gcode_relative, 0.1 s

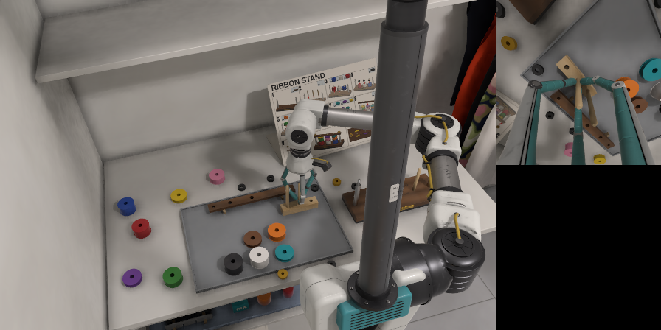R 542 -53 62, 1 0 -100, -36 93 0, 9, tips 0 -11 199, 9 5 199, -9 5 199. Base. Camera -339 273 1133, 70 -13 -70, -25 -97 -7

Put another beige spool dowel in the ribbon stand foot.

G91 G1 X-0.6 Y-0.7 Z5.6 A0.0 B0.0 C0.0 S9.3
M100 (thumb) 0.0 10.0 -4.5
M100 (index) -10.8 -5.9 -6.2
M100 (middle) 11.6 -6.9 -6.3
